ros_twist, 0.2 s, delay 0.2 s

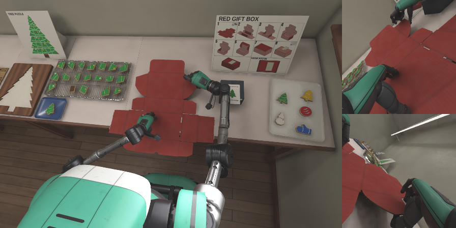R 703 -131 862, 44 53 -73, 21 72 66, 29, tips 16 17 107, 16 77 108, 6 44 74, -10 40 67, -21 39 60. L 435 48 815, 1 0 -100, -99 10 -1, 95, tips 13 6 123, 21 -103 125, 5 -106 124, -12 -104 122, -27 -99 105. Base. Camera 149 -210 1764, 36 16 -92, 13 -98 -12

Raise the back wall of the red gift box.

right_twist: {linear: {x: 0.000, y: 0.000, z: 0.000}, angular: {x: 0.00, y: 0.00, z: 0.00}}
right_gripper: {position: 0.028}
right_thumb: {thumb_x: 0.000, thumb_y: 0.000, thumb_z: 0.000}
right_index: {index_x: 0.000, index_y: 0.000, index_z: 0.000}
right_middle: {middle_x: 0.000, middle_y: 0.000, middle_z: 0.000}
right_ring: {ring_x: 0.000, ring_y: 0.000, ring_z: 0.000}
right_little: {little_x: 0.000, little_y: 0.000, little_z: 0.000}
left_twist: {linear: {x: -0.002, y: -0.013, z: 0.000}, angular: {x: -0.01, y: 0.04, z: 0.14}}
left_gripper: {position: 0.079}
left_thumb: {thumb_x: 0.000, thumb_y: 0.000, thumb_z: 0.000}
left_index: {index_x: 0.000, index_y: 0.000, index_z: 0.000}
left_middle: {middle_x: 0.000, middle_y: 0.000, middle_z: 0.000}
left_ring: {ring_x: 0.000, ring_y: 0.000, ring_z: 0.000}
left_little: {little_x: 0.000, little_y: 0.000, little_z: 0.000}
cmd_vel: {linear: {x: 0.000, y: 0.000}, angular: {z: 0.00}}
